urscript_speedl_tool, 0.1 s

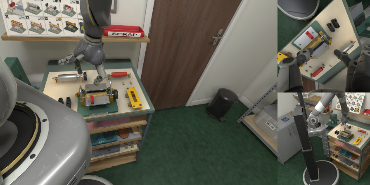R -179 379 505, -23 97 11, -88 -25 41, 67, tips 0 -47 175, 30 123 158, 0 44 178, -30 125 157. Base. Camera 1374, 9 66 74, 99 -13 0

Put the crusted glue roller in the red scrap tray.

speedl(in_tool([-0.096, -0.121, -0.045, -0.27, 0.30, -0.87]), a=5)
rq_move(141)
set_thumb([0.000, 0.000, 0.000])
set_index([0.000, 0.000, 0.000])
set_middle([0.000, 0.000, 0.000])
set_ring([0.000, 0.000, 0.000])
set_base([0.000, 0.000, 0.00])
